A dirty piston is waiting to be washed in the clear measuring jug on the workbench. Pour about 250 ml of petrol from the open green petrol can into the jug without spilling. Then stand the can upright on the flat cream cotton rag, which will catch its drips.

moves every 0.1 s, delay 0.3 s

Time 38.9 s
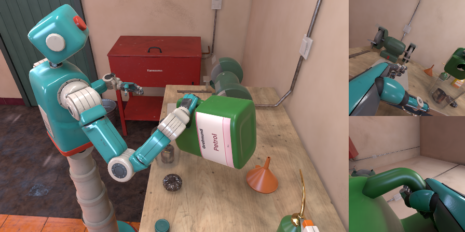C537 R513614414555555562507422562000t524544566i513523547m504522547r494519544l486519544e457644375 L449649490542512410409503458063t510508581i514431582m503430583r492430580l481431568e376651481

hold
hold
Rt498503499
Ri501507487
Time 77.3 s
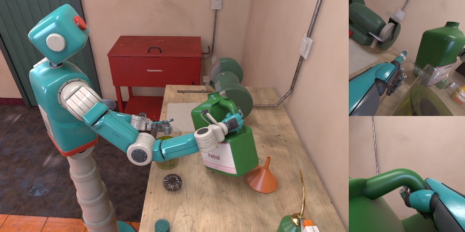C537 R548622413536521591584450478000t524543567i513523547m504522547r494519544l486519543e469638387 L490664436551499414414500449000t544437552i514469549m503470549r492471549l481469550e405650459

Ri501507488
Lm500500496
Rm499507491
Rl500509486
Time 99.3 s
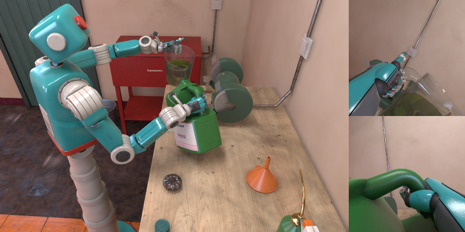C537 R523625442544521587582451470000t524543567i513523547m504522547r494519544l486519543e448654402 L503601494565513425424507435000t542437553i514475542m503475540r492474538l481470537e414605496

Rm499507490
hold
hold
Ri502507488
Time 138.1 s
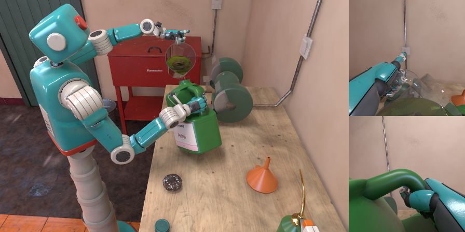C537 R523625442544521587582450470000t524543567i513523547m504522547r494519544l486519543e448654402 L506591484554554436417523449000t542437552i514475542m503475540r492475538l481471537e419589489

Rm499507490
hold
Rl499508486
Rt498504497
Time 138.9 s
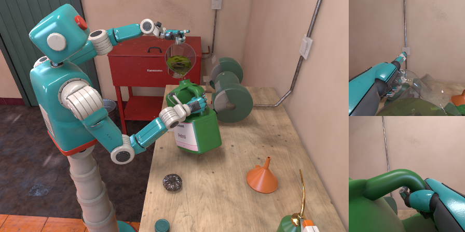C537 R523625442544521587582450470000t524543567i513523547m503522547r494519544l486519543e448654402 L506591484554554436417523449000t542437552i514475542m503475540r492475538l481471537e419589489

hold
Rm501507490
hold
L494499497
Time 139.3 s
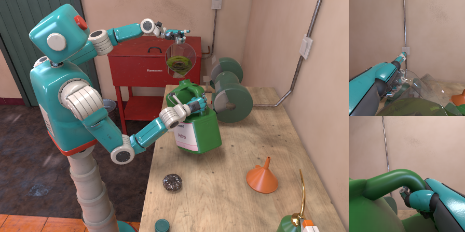C537 R523625442544521587582450470000t524543567i513523547m503522547r494519544l486519543e448654402 L506590484554555436417523449000t542437552i514475542m503475540r492475538l481471537e420589488

hold
hold
hold
Rm500507490
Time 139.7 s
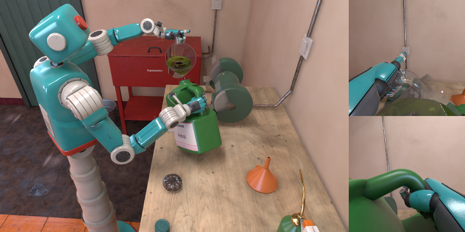C537 R523625442544521587582450470000t524543567i513523547m504522547r494519544l486519543e448654402 L506590484554555436417523449000t542437552i514475542m503475540r492475538l481471537e420589488

L494498498
hold
hold
Rl500509486
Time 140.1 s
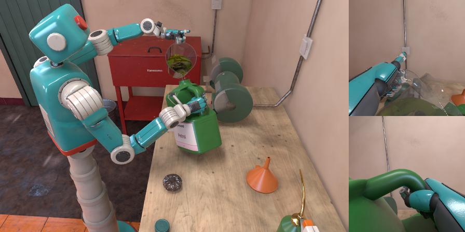C537 R523625442544521587582450470000t524543567i513523547m504522547r494519544l486519543e448654402 L506590484554555436417523449000t542437552i514475542m503475540r492475538l481471537e420589488

Rt499504498
hold
hold
hold
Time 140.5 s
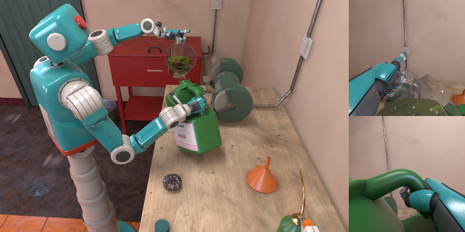C537 R523625442544521587582450470000t524543567i513523547m504522547r494519544l486519543e448654402 L506590484554555436417523449000t542437552i514475542m503475540r492475538l481471537e420589488

L494498498
L494498498501499500500
Rm499507490
hold
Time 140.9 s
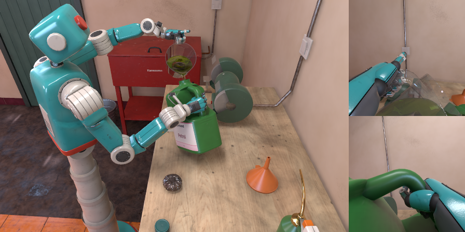C537 R523625442544521587582450470000t524543567i513523547m504522547r494519544l486519543e448654402 L506590484554555436417523449000t542437552i514475542m503475540r492475538l481471537e420589488

hold
Rm500507490
hold
Rl499508486
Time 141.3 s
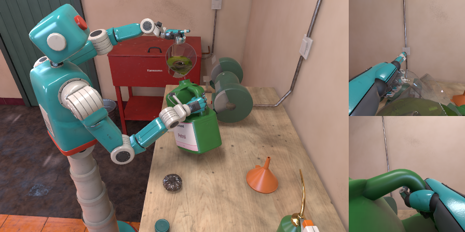C537 R523625442544521587582450470000t524543567i513523547m503522547r494519544l486519543e448654402 L506590484555555437417523449000t542437552i514475542m503475540r492475538l481471537e420589488

hold
hold
hold
L494498498
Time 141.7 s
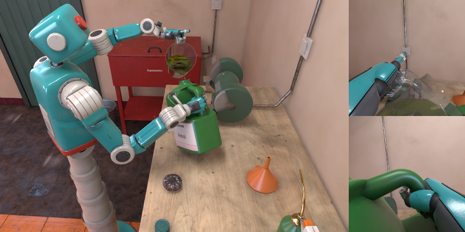C537 R523625442544521587582450470000t524543567i513523547m503522547r494519544l486519543e448654402 L506590484555555437417523449000t542437552i514475542m503475540r492475538l481471537e420589488

Rm501507490
hold
hold
Rt498504498 L494498498501500501500
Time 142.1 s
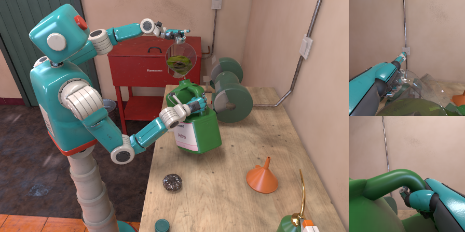C537 R523625442544521587582450470000t524543567i513523547m503522547r494519544l486519543e448654402 L506590484555555437417523449000t542437552i514475542m503475540r492475538l481471537e420589488

hold
Rm500507490
L494498499500500500500
hold
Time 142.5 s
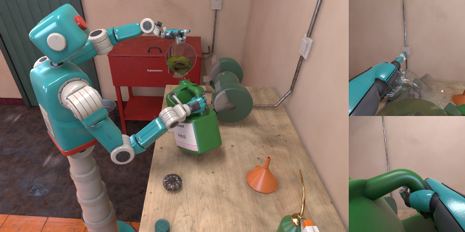C537 R523625442544521587582450470000t524543567i513523547m504522547r494519544l486519543e448654402 L506590484554556437417523449000t542437552i514475542m503475540r492475538l481471537e420589488

L494499498
hold
hold
Rl500509486
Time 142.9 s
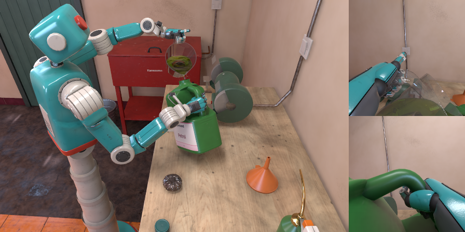C537 R523625442544521587582450470000t524543568i513523547m504522547r494519544l486519543e448654402 L506590484554556437417523449000t542437552i514475542m503475540r492475538l481471537e420589488

L494498498
hold
hold
Rm499507490
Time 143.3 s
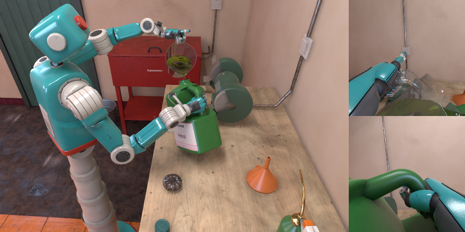C537 R523625442544521587582450470000t524543568i513523547m504522547r494519544l486519543e448654402 L506590484554556437417523449000t542437552i514475542m503475540r492475538l481471537e420589488

Rt499504497
hold
Rm500507490
hold
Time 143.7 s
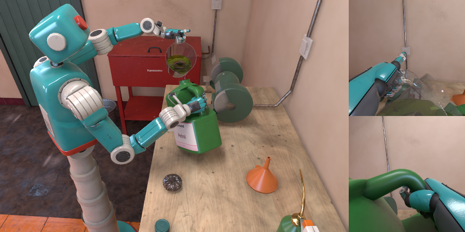C537 R523625442544521587582450470000t524543568i513523547m503522547r494519544l486519543e448654402 L506590484554556437417523449000t542437552i514475542m503475540r492475538l481471537e420589488

hold
hold
hold
Rl499508486
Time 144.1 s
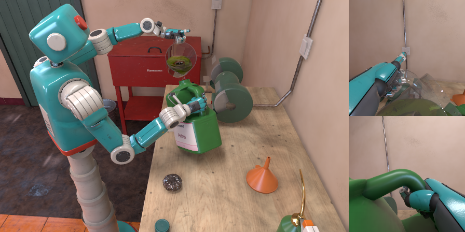C537 R523625442544521587582450470000t524543567i513523547m503522547r494519544l486519543e448654402 L506590484554556437417523449000t542437552i514475542m503475540r492475538l481471537e420589488

Rr499508490
Rt498504498m501507490
hold
hold
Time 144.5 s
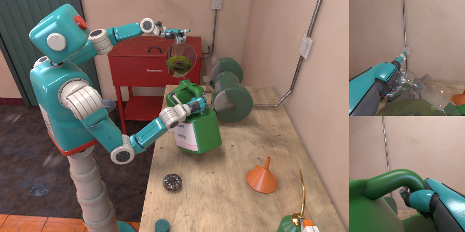C537 R523625442544521587582450470000t524543567i513523547m503522547r494519544l486519543e448654402 L506590484554556437417523449000t542437552i514475542m503475540r492475538l481471537e420589488

hold
Rr499509491
Rm500507490
hold
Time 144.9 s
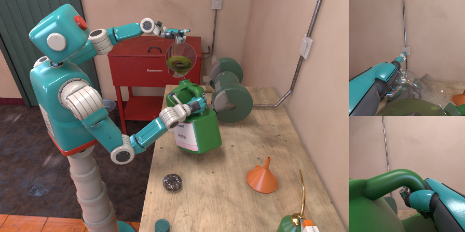C537 R523625442544521587582450470000t524543567i513523547m504522547r494519544l486519543e448654402 L506590484554556437417523449000t542437552i514475542m503475540r492475538l481471537e420589488

hold
hold
hold
hold
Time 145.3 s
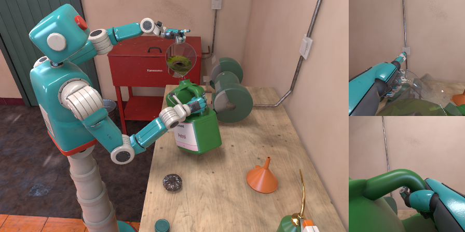C537 R523625442544521587582450470000t524543567i513523547m504522547r494519544l486519543e448654402 L506590484554556437417523449000t542437552i514475542m503475540r492475538l481471537e420589488

hold
hold
hold
hold
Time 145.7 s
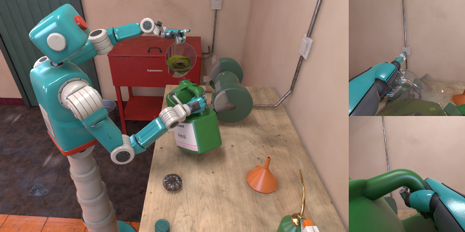C537 R523625442544521587582450470000t524543567i513523547m504522547r494519544l486519543e448654402 L506590484554556437417523449000t542437552i514475542m503475540r492475538l481471537e420589488

Rl500509486
hold
Rm499507490
hold
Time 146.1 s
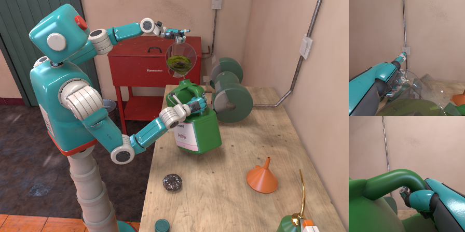C537 R523625442544521587582450470000t524543567i513523547m504522547r494519544l486519543e448654402 L506590484554556437417523449000t542437552i514475542m503475540r492475538l481471537e420589488

Rr500509491
Rm500507490
hold
hold
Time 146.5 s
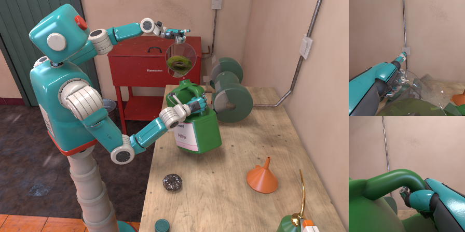C537 R523625442544521587582450470000t524543567i513523547m503522547r494519544l486519543e448654402 L506590484554556437417523449000t542437552i514475542m503475540r492475538l481471537e420589488

hold
hold
hold
Rt499504497
